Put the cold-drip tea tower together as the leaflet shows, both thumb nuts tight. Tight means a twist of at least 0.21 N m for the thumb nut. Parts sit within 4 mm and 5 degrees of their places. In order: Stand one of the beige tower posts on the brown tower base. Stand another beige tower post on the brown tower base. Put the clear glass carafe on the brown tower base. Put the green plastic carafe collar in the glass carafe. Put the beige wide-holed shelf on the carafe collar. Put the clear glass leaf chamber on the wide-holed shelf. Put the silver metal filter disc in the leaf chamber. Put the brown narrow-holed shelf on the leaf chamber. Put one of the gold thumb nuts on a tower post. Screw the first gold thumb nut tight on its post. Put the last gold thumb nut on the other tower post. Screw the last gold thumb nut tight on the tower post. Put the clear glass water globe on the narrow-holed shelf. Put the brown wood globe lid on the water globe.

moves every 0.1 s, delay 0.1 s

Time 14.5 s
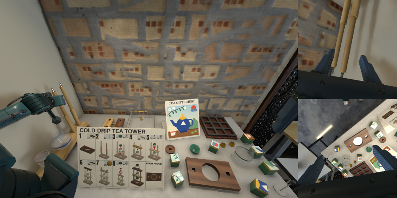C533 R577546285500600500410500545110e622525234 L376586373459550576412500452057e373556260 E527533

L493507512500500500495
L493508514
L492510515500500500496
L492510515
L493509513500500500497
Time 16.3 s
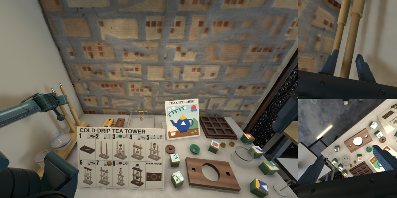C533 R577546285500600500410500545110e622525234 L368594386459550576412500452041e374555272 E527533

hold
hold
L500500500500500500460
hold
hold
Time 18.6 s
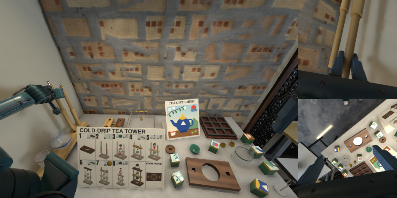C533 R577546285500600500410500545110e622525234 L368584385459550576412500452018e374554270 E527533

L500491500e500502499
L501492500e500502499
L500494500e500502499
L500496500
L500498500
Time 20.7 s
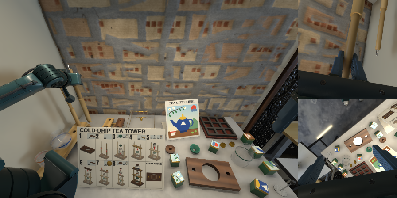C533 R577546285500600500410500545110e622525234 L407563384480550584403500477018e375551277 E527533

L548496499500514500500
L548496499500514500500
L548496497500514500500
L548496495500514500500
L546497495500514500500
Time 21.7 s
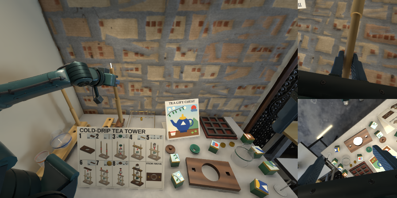C533 R577546285500600500410500545110e622525234 L459560381526550583404501529018e382543296 E527533

L545503488500511500500
L543504486500510500500e515490519
L542503486500510500500e516488519
L543501487500511500500
L544502487500511500500
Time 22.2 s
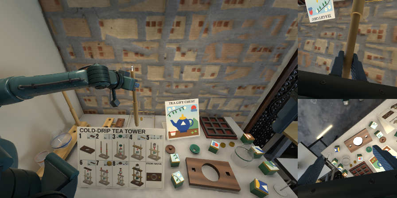C533 R577546285500600500410500545110e622525234 L482562375541550576412500547018e390538307 E527533

L544502487500510500500
L544502487500510500500
L544501487500510500500
L544502487500510499500e528491519
L544502487500511499500e530490517
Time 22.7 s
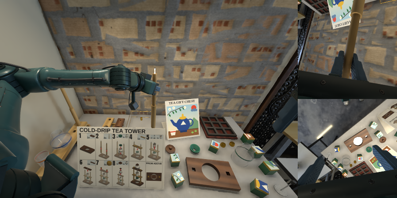C533 R577546285500600500410500545110e622524234 L509562367556550566424500565018e404533320 E527533

L544504485500511500500
L542505483500510500500
L541506480500510500500
L538508476500510500500
L535509473501509500500e528500510
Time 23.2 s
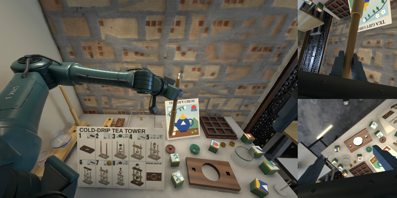C533 R577546285500600500410500545110e622524234 L533565358568550553438501579018e420530329 E527533

L531510470501508500500e528499508
L528511467500508500500
L526512465500508500500
L524512467500508500500
L522511470500507500500
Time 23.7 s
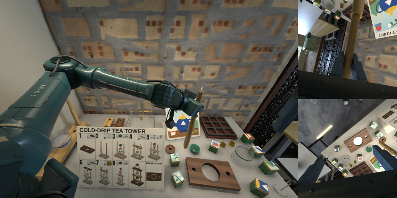C533 R577546285500600500410500545110e622524234 L550571342576550542452500587018e436532333 E527533

L519512474499506500500
L515514480500505500500e518507502
L510515487500503500500
L506516491
L503517495500501500500
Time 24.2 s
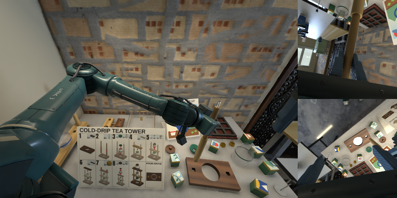C533 R577546285500600500410500544110e622525234 L560578329580550534461500592018e447537335 E527533

L501516497
L500517499
L500517500
L500516500
L500515500
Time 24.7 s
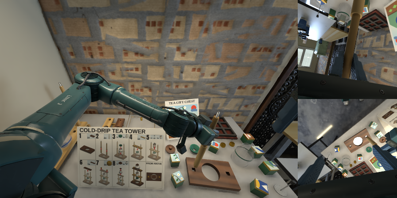C533 R577546285500600500410500545110e622525234 L561588327580550533461500592018e448545335 E527533

L500512500e501505500
L500507500
hold
hold
hold
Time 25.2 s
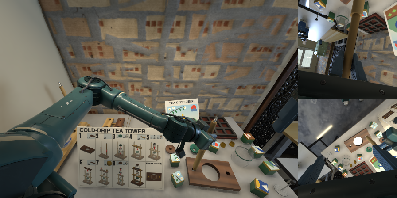C533 R578546285500600500410500545110e622525234 L561593328580550533461500592018e449548335 E527533

L499501499
L499503499
L499504500
L499503500
L500503500
L500503500
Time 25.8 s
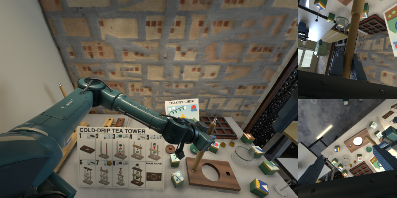C533 R577546285500600500410500545110e622525234 L561595327580550533461500592018e449549335 E527533

L500502500
hold
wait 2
L500500501
hold
L500501500
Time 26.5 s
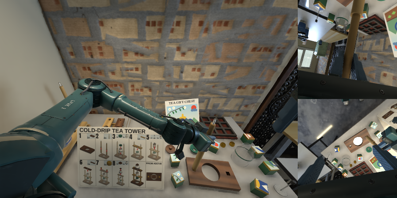C533 R577546285500600500410500545110e622525234 L561596328580550533461500592018e449550335 E527533

L500502500
L500502500
hold
L500501500
L500501500
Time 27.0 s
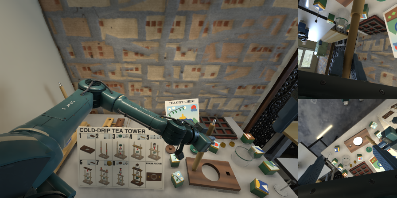C533 R577546285500600500410500545110e622525234 L561596328580550533461500592018e449550335 E527533

L500501499
hold
hold
hold
L500502500
L500504500
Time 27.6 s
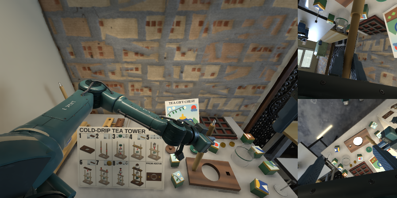C533 R577546285500600500410500545110e622525234 L561597327580550533461500592018e449551335 E527533

L500505500
L500504500
L500504500
L500504500
L499505500
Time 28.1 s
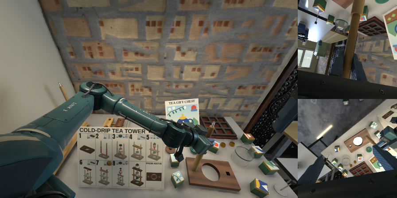C533 R577546285500600500410500545110e622525234 L561599327580550533461500592018e449553335 E527533

L499504499
L500503500
L500502500
L500502500
L500502500
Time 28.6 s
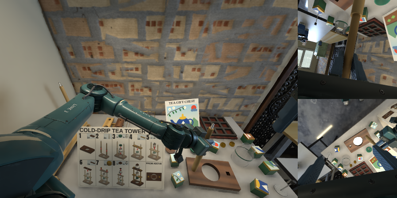C533 R577546285500600500410500545110e622525234 L561601327580550533462500592018e449554335 E527533

hold
L500502499
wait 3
L500503500
L500504500
L500505500
L500506500
hold
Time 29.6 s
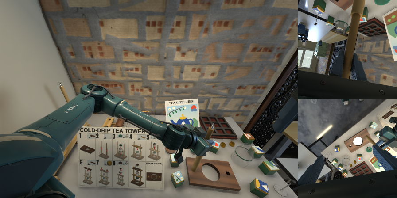C533 R578546285500600500410500545110e622525235 L561601327580549534462500592018e449555335 E527533

L500507501
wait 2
L499506500
L499505500
L499504501
hold
L499503500
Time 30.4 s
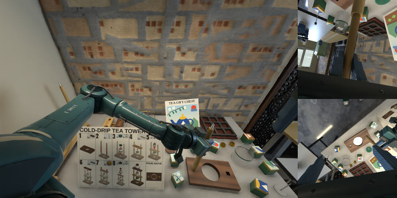C533 R578546285500600500410500545110e622525235 L561601328581549533462500592018e448555335 E527533

L499502500
L499501500
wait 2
L500500500
L500499500
L500498500
L500497500
hold
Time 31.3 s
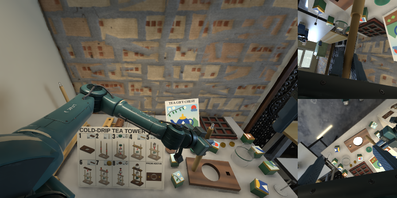C533 R577546285500600500410500545110e622525234 L561601327580550533461500592018e448555335 E527533

hold
hold
L500501500e502498500
L500502500e502498500
L501502500
L500502500
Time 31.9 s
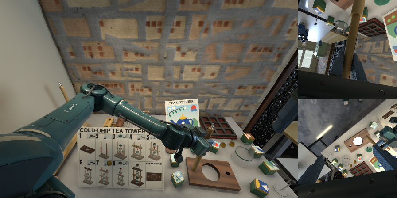C533 R577546285500600500410500544110e622525234 L561601327580550533461500592018e449554335 E527533

L500502499
L500503499
L500505500
L499506500
L498508500
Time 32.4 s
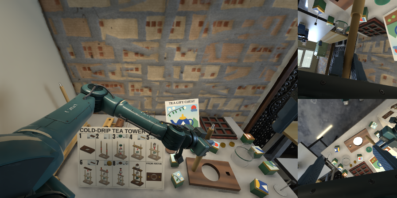C533 R577546285500600500410500545110e622525235 L561602327580549533462500592018e449555335 E527533

L499509500
L499510500
L499512500
hold
hold
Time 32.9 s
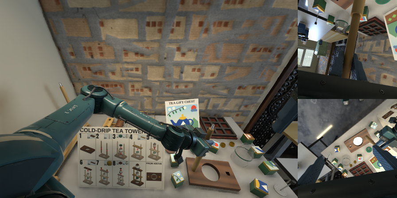C533 R578546285500600500410500545110e622525235 L561602327581548534462500592018e449556335 E527533

hold
L499509500
L499507500
L500506501
L500504501
L500502500
L499500500
L499499500
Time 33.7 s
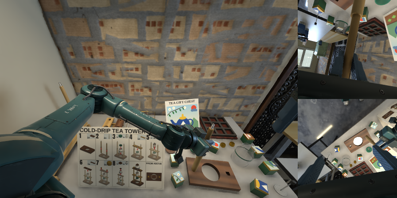C533 R578546285500600500410500545110e622525234 L561602327581549533462500592018e449555335 E527533

L500498501
L500498500
L500498499
hold
hold
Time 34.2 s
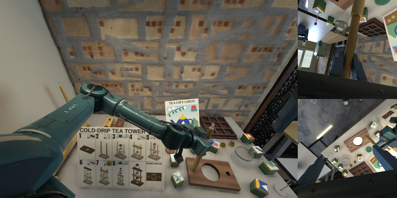C533 R577546285500600500410500545110e622525234 L561601327580550533461500592018e449554335 E527533

L500500500
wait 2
L500501500
hold
L500502500
L499502500
hold
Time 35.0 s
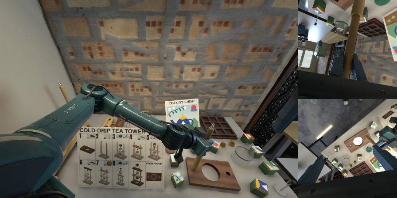C533 R577546285500600500410500545110e622525234 L561602327580550533461500592018e449555335 E527533

L499501500
hold
hold
L500501500500500500533
hold
hold
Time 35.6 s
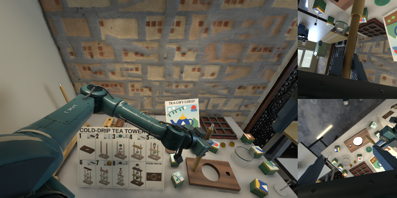C533 R577546285500600500410500545110e622525234 L561602327580549533461500592024e448555334 E527533

hold
hold
hold
hold
hold
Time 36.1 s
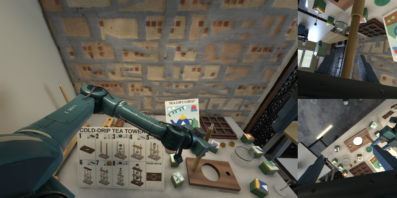C533 R577546285500600500410500545110e622525234 L561602327580549533461500592051e448555334 E527533

hold
hold
hold
L498499499
L495497498
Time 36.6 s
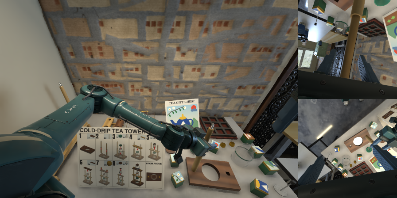C533 R577546285500600500410500545110e622525234 L561602327580549533461500592051e448555334 E527533

L490494497
L485491495e488490501
L480487493e482487501
L475484493
L470483500500497500500
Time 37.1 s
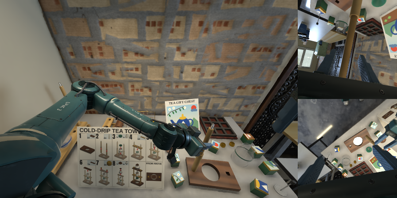C533 R577546285500600500410500545110e622525234 L553597324580549533462500592051e443552335 E527533

L468481510500495500500
L470482522500493500500
Re500500500 L473483530500492500500e470484492
L474485534500491501500
L475485535500491501500
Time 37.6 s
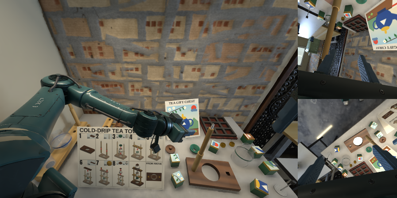C533 R577546285500600500410500545110e622525234 L536587334576549543451500587051e425545331 E527533

L475484535499491500500
L475484536500491500500
L473484536500490500500e477489488
L471485535500490500500e477490487
L468487532500489500500e479495487
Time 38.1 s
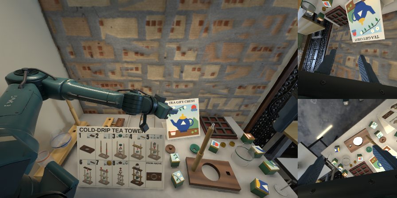C533 R578545285500600500410500545110e622524234 L521577354567550555436501577051e411538325 E527533

L464490528500489500500e478497485
L460495525500487500500
L458497523500486500500
L457497519500486500500
L457498516500486501500
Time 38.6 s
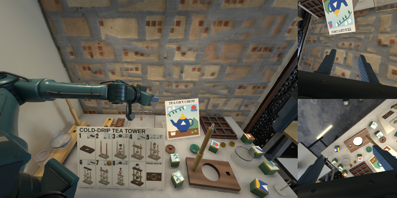C533 R578546285500600500410500545110e622525234 L502574367554550568422501562051e399538316 E527533

L458498516500486501500
L458498517500486500500
L457498518501486500500
L457498517501486500500
L456499515500486500500
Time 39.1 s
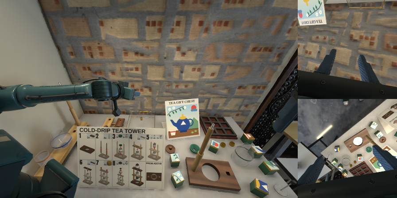C533 R577546285500600500410500545110e622525234 L476573377532550581407500537051e389541306 E527533

L454500513500486500500
L454501509500487500500
L453502505500487500500
L454502502500488500500
L455502500500488500500
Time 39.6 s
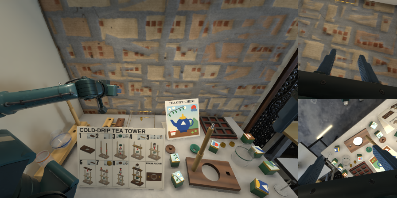C533 R577546285500600500410500545110e622525234 L450573382511550586401501512051e382543295 E527533

L454503499500487501500e491506478
L454504498500487501500e492509478
L454503499500488500500
L455503499500488500500
L455505498500488500500
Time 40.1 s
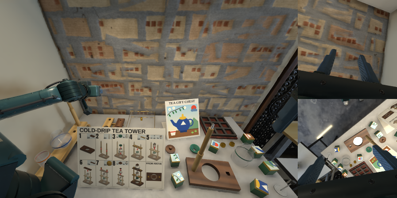C533 R577546285500600500410500544110e622525234 L424575381490550586401500489051e376547283 E527533

L455504498500487500500
L454503499500487500500
L454504501500488500500
L455507504500489500500e499505492
L458510508500490500500
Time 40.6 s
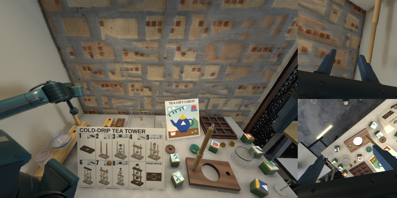C533 R577546285500600500410500545110e622525234 L399578381471550582406500466051e374548274 E527533

L461513512500492500500
L464515515500494501500
L470515516500495501500
L476515515500496500497
L481512515500497500500
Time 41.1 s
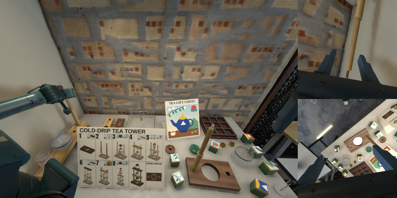C533 R577546285500600500410500545110e622525234 L380585387461550577411500455051e374549275 E527533

L485511514500499500496
L488510514
L489510515500500500497
L491509515
L494508514
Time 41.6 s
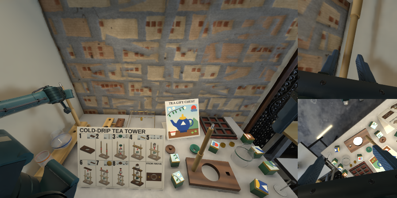C533 R578546285500600500410500545110e622525234 L371592396459550576412500452041e376547283 E527533

L496506510
L496504506
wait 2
L500500500
hold
L500500500500500500460
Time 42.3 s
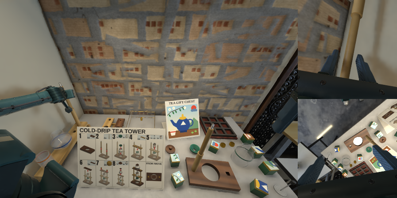C533 R577546285500600500410500545110e622525234 L369594400459550576412500452041e378546287 E527533

hold
hold
hold
hold
hold
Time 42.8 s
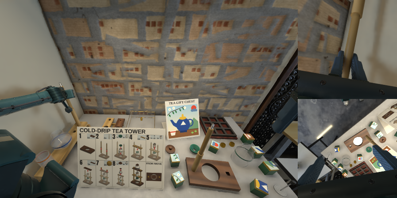C533 R577546285500600500410500545110e622525234 L369594400459550576412500452018e378546287 E527533

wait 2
L500498500
L500494500
L500487500
L500482500
L500480500
L500479500
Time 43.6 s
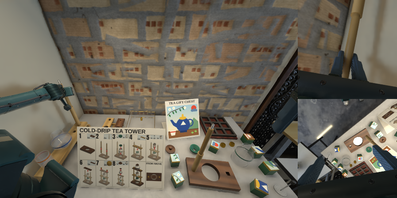C533 R577546285500600500410500545110e622525234 L369590400459550576412500452018e377546286 E527533

L503478500
L505477500e500504498
L509477500500502500500
L514477499500504500500
L521477498501505500500
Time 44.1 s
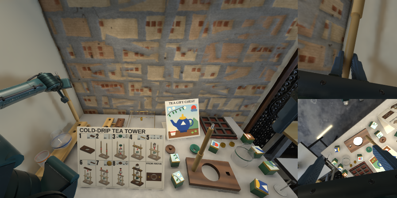C533 R578546285500600500410500545110e622525234 L372577400460550577411500454018e377547285 E527533

L528476497501506500500
L533474496500508500500
L536473496500509500500
L538475495500509500500
L540479495500510500500
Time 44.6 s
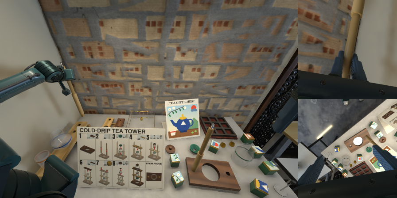C533 R577546285500600500410500545110e622525234 L385565399469550581407500464018e377547284 E527533

L543485494500513500500
L545491492500516500500
L545496491501517500500
L546498490501517500500e501503500
L547499489500516500500e501502503
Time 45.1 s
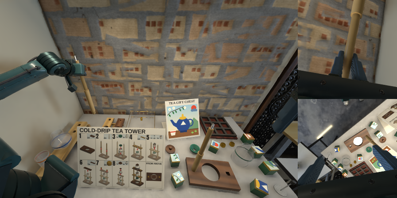C533 R577546285500600500410500545110e622525234 L411556395492549587400500491018e377546285 E527533

L549498489500517499500e503499506
L549498489499517500500
L547496489500517500500
L547497488500517500500
L545497488500516500500
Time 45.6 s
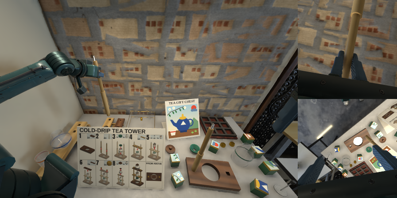C533 R577546285500600500410500545110e622525234 L438555389520550585403500523018e378545288 E527533

L541498490500515500500
L536499491500513500500
L528499493500510500500
L522498494500508500500
L515498496500506499500
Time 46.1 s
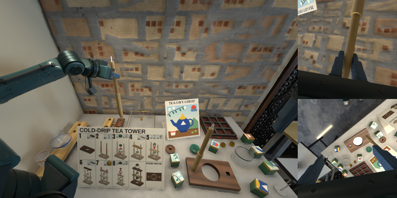C533 R577546285500600500410500545110e622525234 L458554384539550577411500545018e381543294 E527533

L510499498
L504499499500501500500
L501500500
hold
hold
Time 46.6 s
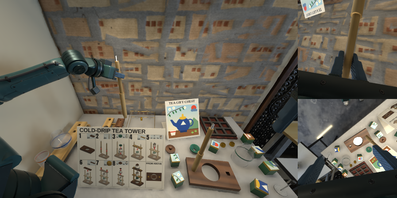C533 R577546285500600500410500545110e622525234 L464553382545550574415500552018e382542296 E527533

hold
B500498500
B501495501
B502491502
B503487502
B504483502
